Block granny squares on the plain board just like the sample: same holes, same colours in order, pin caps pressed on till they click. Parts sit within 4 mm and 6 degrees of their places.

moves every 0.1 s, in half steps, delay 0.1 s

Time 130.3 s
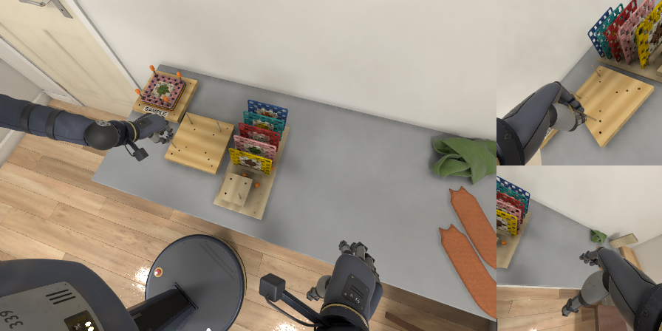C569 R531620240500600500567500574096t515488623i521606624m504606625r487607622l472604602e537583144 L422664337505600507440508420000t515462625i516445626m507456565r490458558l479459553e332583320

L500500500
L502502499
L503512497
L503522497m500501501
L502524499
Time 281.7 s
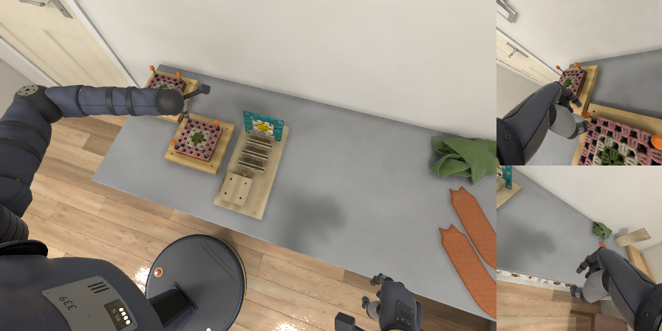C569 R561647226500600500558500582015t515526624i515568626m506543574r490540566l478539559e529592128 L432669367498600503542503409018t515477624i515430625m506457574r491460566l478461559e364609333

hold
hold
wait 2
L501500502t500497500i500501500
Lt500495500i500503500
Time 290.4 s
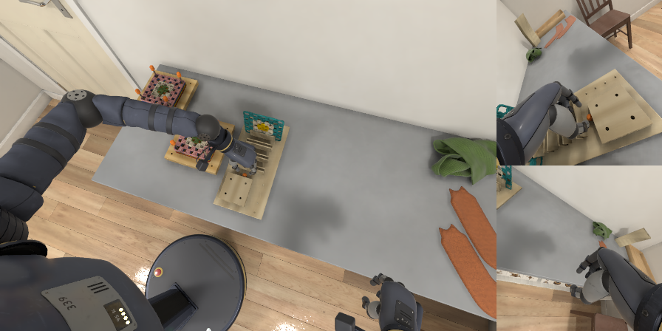C569 R561647226500600500558500582015t515526624i515568626m506543574r490540566l478539559e529591128 L486681313497600492404499528018t515477624i515430626m507456574r490460566l479461560e388615333

L497540500
L500536503
L500528503e503508497
L500520500e502504499
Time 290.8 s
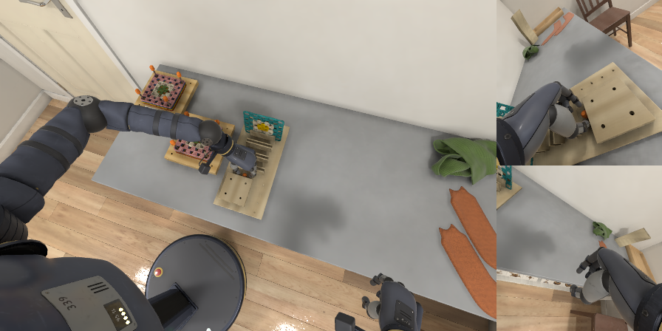C569 R561647226500600500558500582015t515526624i515568626m506543574r490540566l478539559e529591128 L485689313497600492404499528018t515477624i515430626m507456574r490460566l479461560e388618331

Le502502499
hold
L498500501
hold
Lt500496500i500505500
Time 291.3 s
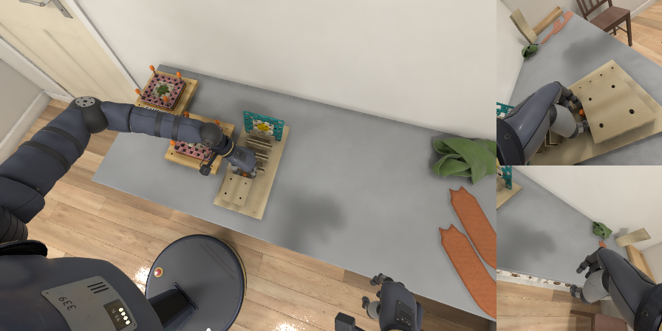C569 R561647226500600500558500582015t515526624i515568626m506543574r490540566l478539559e529591128 L485690313497600492404499528018t515477624i515430626m507456574r490460566l479461560e389618331

Lt500495500
Li500506500
Lt500496500i500506500
Lt500496500i500506500
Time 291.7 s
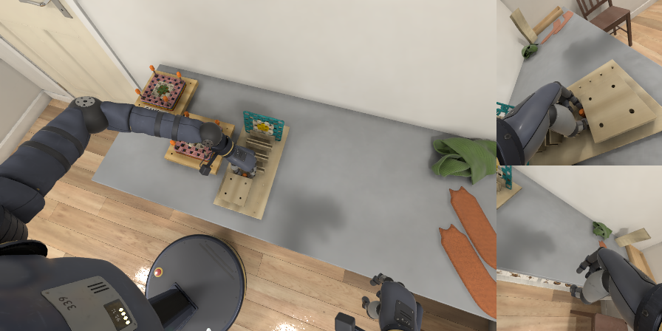C569 R561647226500600500558500582015t515526624i515568626m506543574r490540566l478539559e529591128 L485690313497600492404499528011t515472624i515435626m507456574r490460566l479461560e389618331

Lt500496500i500506500
Lt500496500i501506500
Lt500496500i501506500
Lt500497499i501504498
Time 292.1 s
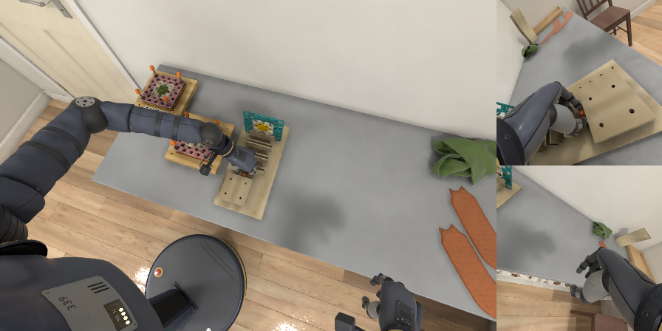C569 R561647226500600500558500582015t515526624i515568626m506543574r490540566l478539559e529591128 L485690313497600492404499528005t515469625i516441626m507456574r490460566l479461560e389618331

Lt501493498i501508497m500500498r500500498l500499498
Lt501488496i502511495m500500497r500500497l501500497
hold
Lt501490497i501510497m500500497r500500497l501499497
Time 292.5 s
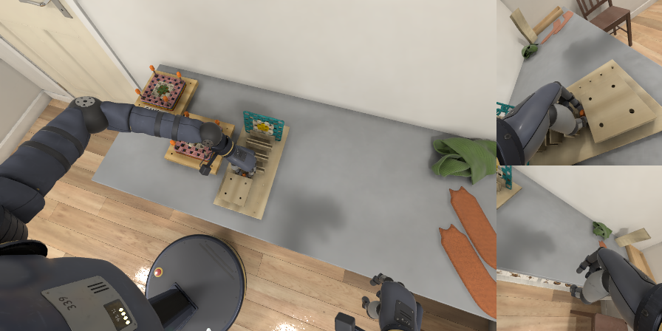C569 R561647226500600500558500582015t515526624i515568626m506543574r490540566l478539559e529591128 L485690313497600492404499528003t515468624i516442625m507456572r490460564l479461558e389618331

Lt501494499i500506499m500500497r500500497l501500497
Lt501495499i500505499m500500497
Lm500500497r500499498l500499498
Lm500500497
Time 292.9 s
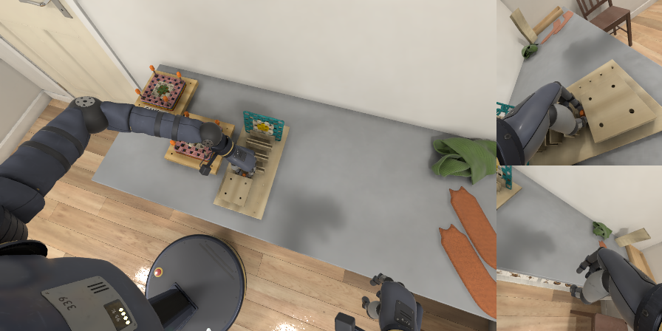C569 R561647226500600500558500582015t515526624i515568626m506543574r490540566l478539559e529591128 L485690313497600492404499528004t515468624i516442626m507456567r491459560l479460554e389618331

Lt501496499i501504499m500500499l500499500
Lt500499500i500501500m500500501r500501500l500501501
Lt500501500i500499500r500501501l500501500
Lt500502500i500498500
Lt500503500i499497500l501500500
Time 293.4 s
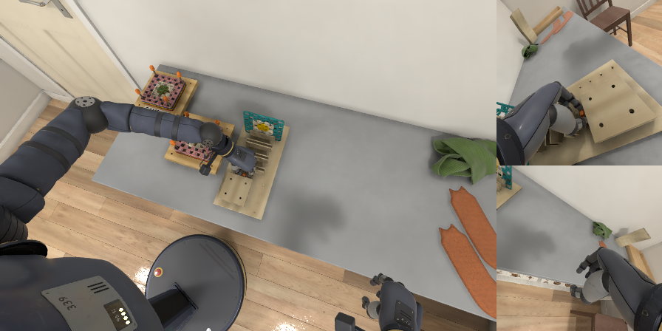C569 R561647226500600500558500582015t515526624i515568626m506543574r490540566l478539559e529591128 L485690313497600492404499528006t514470625i516441626m507456568r491460560l479460554e389618331

Lt500504500i499496500
Lt500503500i499494500m500500501r500500501l501500501
Lt501500500i500496500m500501503r500500502l500500502
Lm500501504
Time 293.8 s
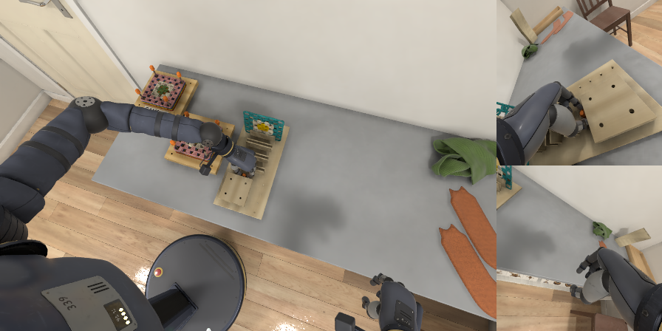C569 R561647226500600500558500582015t515526624i515568626m506543574r490540566l478539559e529591128 L485690313497600492404499528012t514473625i515435626m507456570r491460561l479460555e389618331

Lr500500502
Lt500499500i500500499m499500502r500500502l500500502
L499500498m499499502
L499502496t500495500i501507500r499500503l500501503
Lt500494500i500504500m500500501
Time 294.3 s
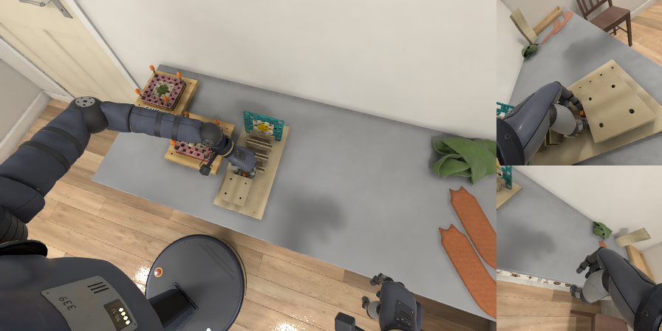C569 R561647226500600500558500582015t515526624i515568626m506543574r490540566l478539559e529591128 L485690313497600492404499528010t515472625i516435625m506457573r491460564l479460557e389618331

Li500505500l500500502
Lt500499500i500505500
Lt500496498i501506498
Lt501492497i502510497m500500497r500500498l500500498
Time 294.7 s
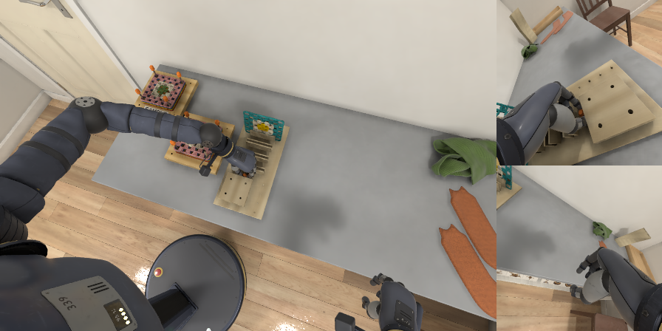C569 R561647226500600500558500582015t515526624i515568626m506543574r490540566l478539559e529591128 L485691312497600492404499528005t515468625i516439626m506457574r490460566l479461560e389619331

Lt501487496i502512495r500500497l501500497
Lm500500497
Lm500500497r500500497l501499497
Lm500500497r500500497
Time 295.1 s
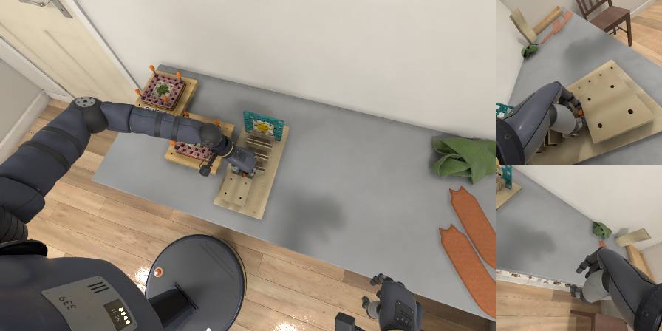C569 R561647226500600500558500582015t515526624i515568626m506543574r490540566l478539559e529591128 L485691312497600492404499528003t515467624i516442625m506456571r490460563l479461557e389619331

Lm500500497l500500498
Lm500500497r500500497l500500498
hold
L500498500m500500497r500499497l500499498
L501492502
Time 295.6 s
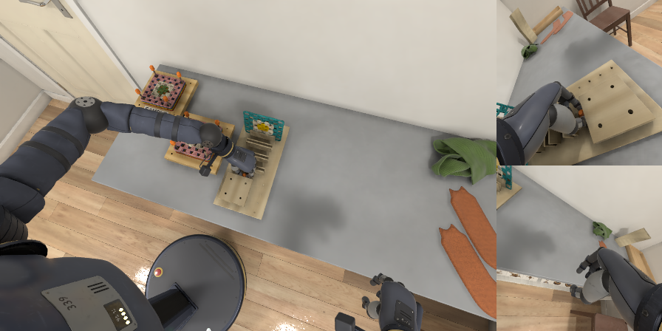C569 R561647226500600500558500582015t515526624i515568626m506543574r490540566l478539559e529591128 L485691312497600492404499528003t515467624i516442625m506456567r490460559l479460554e389619331

L501482502m500500497r500499498l500499498
L501464502
L503440503
L501412504500496500500m500499498r500499499l500499499
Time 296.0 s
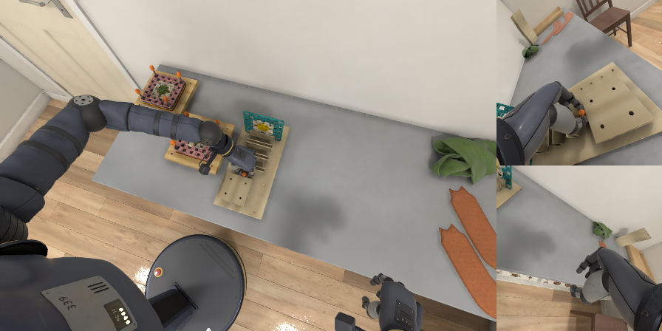C569 R561647226500600500558500582015t515526624i515568626m506543574r490540566l478539559e529591128 L485687313497600492404499528003t515467624i516442625m506456564r490459557l478459552e388617332

L497398505500490500500e480444517
L478410511500472497500
L458434518500454497500r500498499
L445460522500444500500
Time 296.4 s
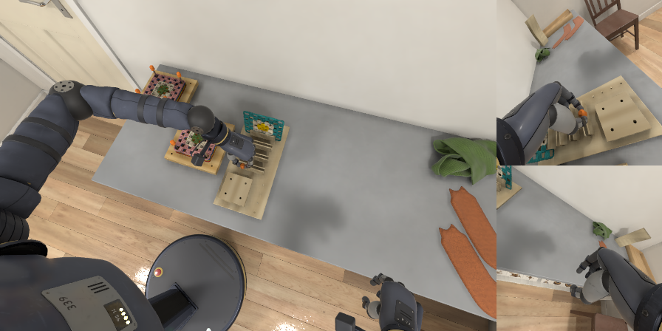C569 R561647226500600500558500582015t515526624i515568626m506543574r490540566l478539559e529591128 L484668314499600493402500518004t515467624i516442625m506455562r490458556l478458551e383607335

L446476523500440500500
L447486525499438498500
L449486526500438497500
L447486527502438499500
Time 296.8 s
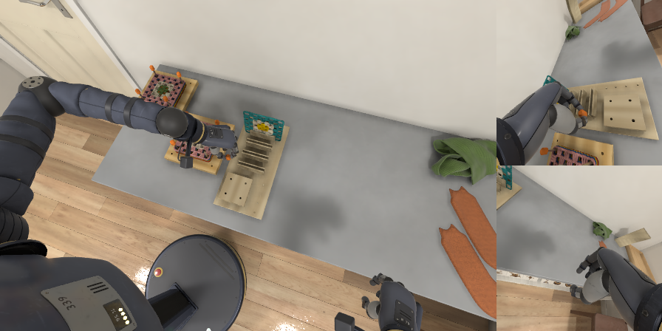C569 R561647226500600500558500582015t515526624i515568626m506543574r490540566l478539559e529591128 L471661320504600493405502470004t515467624i516442625m506455562r490457556l478458551e366605334

L449486526500438500500
L447490525500438500500
L449492523502442499500
L450506522500458500500
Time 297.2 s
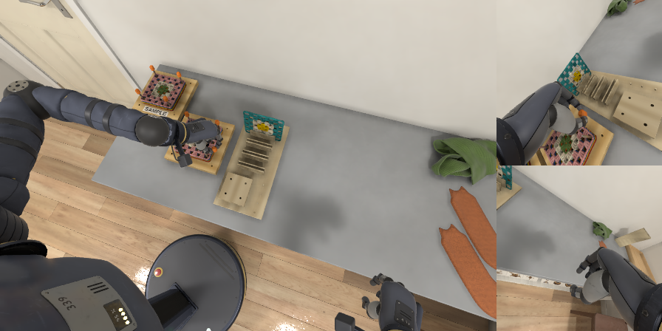C569 R561647226500600500558500582015t515526624i515568626m506543574r490540566l478539559e529591128 L460658326508600497428503431004t515467624i516442625m506455562r490457556l478458551e360605333

L456518520500474500500e472496492
L468522515498488501500
L479518510
L490512504500500503500
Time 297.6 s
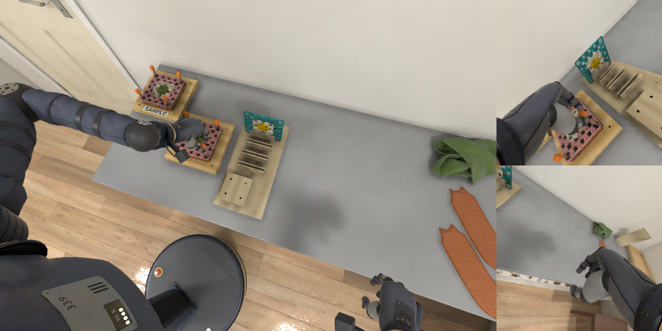C569 R561647226500600500558500582015t515526624i515568626m506543574r490540566l478539559e529591128 L452661330509600498441503420004t515467624i516442625m506455562r490457556l478458551e354605331

L497504500501500502500
hold
hold
L503514495
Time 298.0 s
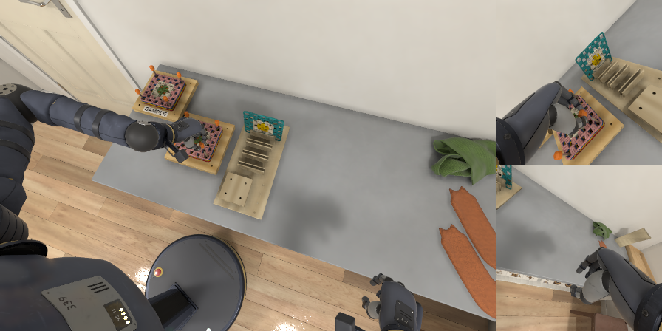C569 R561647226500600500558500582015t515526624i515568626m506543574r490540566l478539559e529591128 L451662330508600498441503420004t515467624i516442625m506455562r490457556l478458551e354605331

L504526489
L504526489
L503518492
L500510494
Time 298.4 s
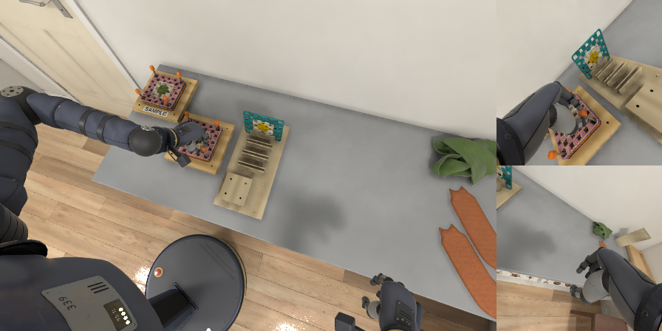C569 R561647226500600500558500582015t515526624i515568626m506543574r490540566l478539559e529591128 L452666328508600498441503420004t515467624i516442625m506455562r490457556l478458551e355607331

L499506496
hold
hold
hold
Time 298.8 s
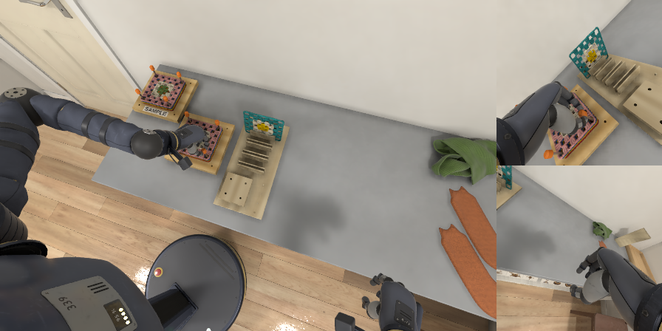C569 R561647226500600500558500582015t515526624i515568626m506543574r490540566l478539559e529591128 L452667327508600498441503420004t515467624i516442625m506455562r490457556l478458551e356608331

L500502500
L500504500
L500506500
L500506500
L499508498
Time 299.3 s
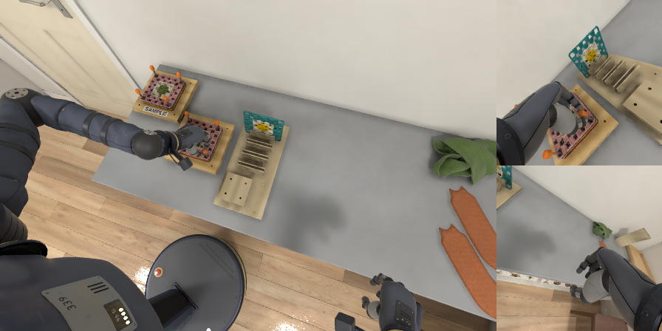C569 R561647226500600500558500582015t515526624i515568626m506543574r490540566l478539559e529591128 L452668327508600498441503420004t515467624i516442625m506455562r490457556l478458551e356609331

L499510498
L497510500i501509497
hold
hold
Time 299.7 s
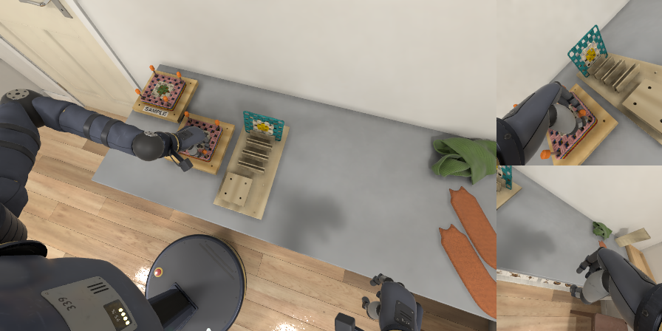C569 R561647226500600500558500582015t515526624i515568626m506543574r490540566l478539559e529591128 L452670327508600498441504420003t515467624i516442625m506455562r490457556l478458551e356609331

hold
L497492500
L497478503
L498470507
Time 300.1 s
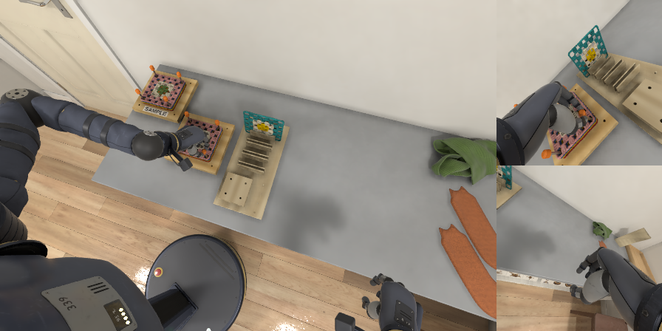C569 R561647226500600500558500582015t515526624i515568626m506543574r490540566l478539559e529591128 L452668327508600498441503420003t515467624i516441625m506455562r490457556l478458551e356609331

L499468511
L501474510
L500484506
L498492504
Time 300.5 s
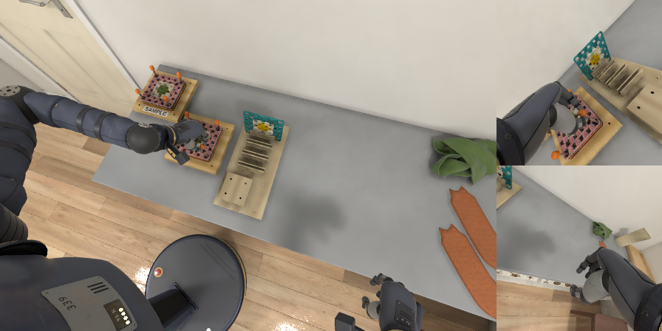C569 R561647226500600500558500582015t515526624i515568626m506543574r490540566l478539559e529591128 L452663329508600498441503420003t515467624i516441625m506455562r490457556l478458551e355606331

hold
L500500500
hold
L502502499
L500512494
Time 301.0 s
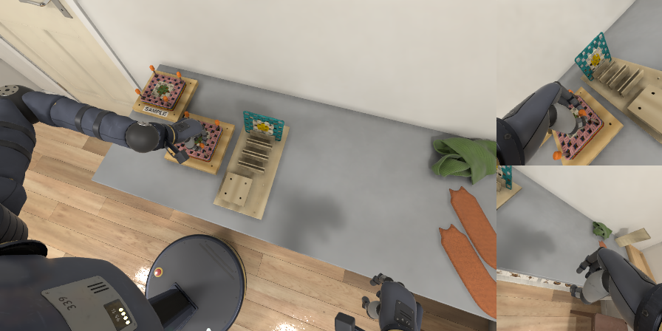C569 R561647226500600500558500582015t515526624i515568626m506543574r490540566l478539559e529591128 L452662330508600498441503420003t515467624i516441625m506455562r490457556l478458551e355606331

L501522492
L501522492
L502518493
L500512494
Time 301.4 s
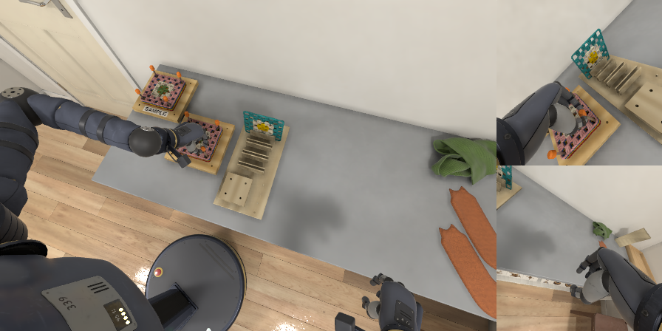C569 R561647226500600500558500582015t515526624i515568626m506543574r490540566l478539559e529591128 L452666328508600498441503420003t515467624i516441625m506455562r490457556l478458551e355608331

hold
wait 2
L499502498
L499506498
L500508500
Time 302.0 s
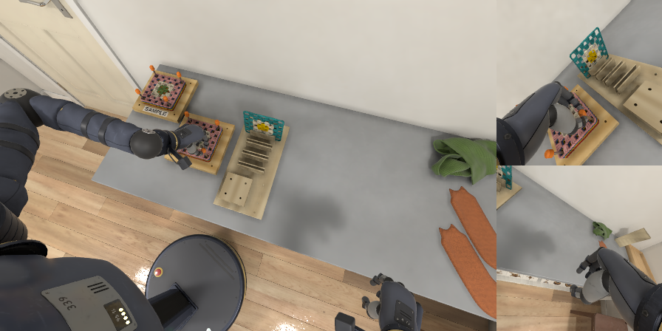C569 R561647226500600500558500582015t515526624i515568626m506543574r490540566l478539559e529591128 L452667327508600498441503420003t515467624i516441625m506455562r490457556l478458551e355609331

L500508500
L498510501e498496501
L498512501
Lt500488496i502510497
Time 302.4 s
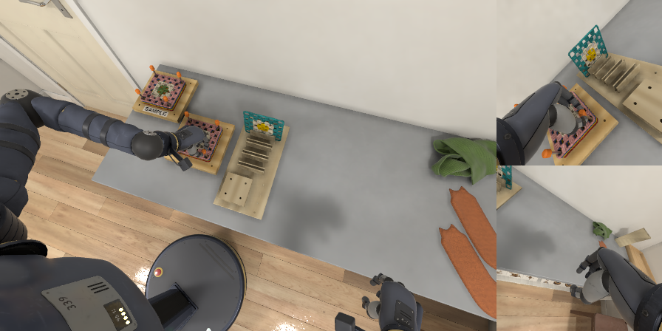C569 R561647226500600500558500582015t515526624i515568626m506543574r490540566l478539559e529591128 L452669328508600498441503420003t515467624i516441625m506455562r490457556l478458551e356609331

hold
hold
hold
Lt500492498i501509497
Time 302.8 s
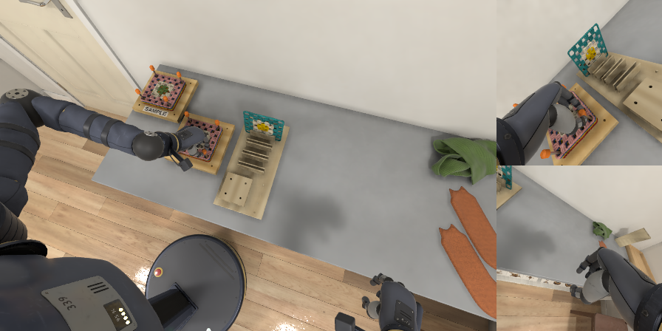C569 R561647226500600500558500582015t515526624i515568626m506543574r490540566l478539559e529591128 L451670328508600498441503420003t515466624i516441626m506455562r490457556l478458551e356609331

L500502500t500497499i500504499
Lt500501500i500499500
Lt500502500i500498500
Lt500503500i500497500
